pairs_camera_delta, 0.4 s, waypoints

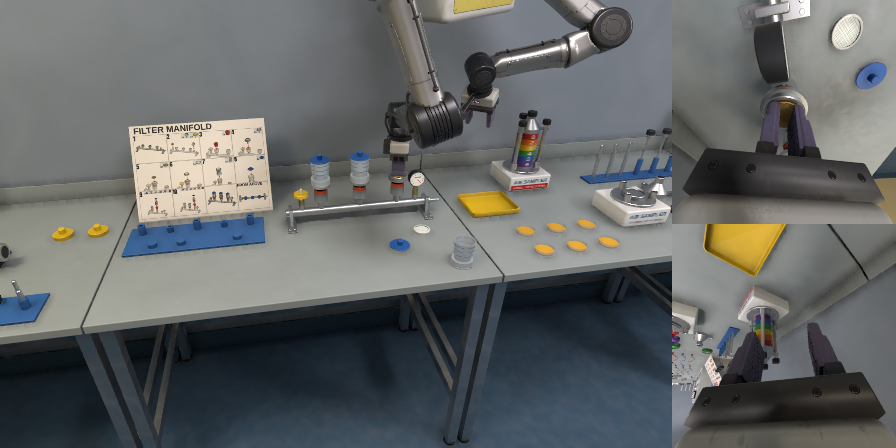R 437 -320 1365, 24 59 77, -84 -28 47, 53. L 190 -164 1368, 1 85 52, -17 52 -84, 14. Base. Camera 732, -1 -85 -52

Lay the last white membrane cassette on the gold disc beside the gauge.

R: position x=+0 y=+0 z=+0 | L: position x=+0 y=-7 z=-8 rotation rx=+0.1 ry=+0.2 rz=+0.2
